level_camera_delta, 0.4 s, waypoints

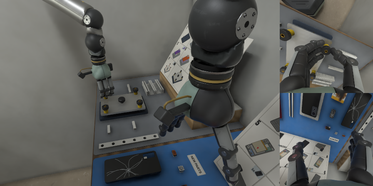R 99 270 226, 0 100 0, -57 0 82, 126, tips 0 -75 145, 23 74 147, 0 74 147, -23 74 147. L -182 396 657, 0 100 0, -50 0 86, 21, tips 0 19 145, 23 -14 145, 0 -19 147, -23 -13 145. Base. Camera 464, -3 53 85, 100 5 0

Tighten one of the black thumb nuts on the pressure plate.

R500500500500500500500t500500500i500500500m500500500r500500500 L500500499500610500486t500492497i500500500m500507498r500500500 B500500500
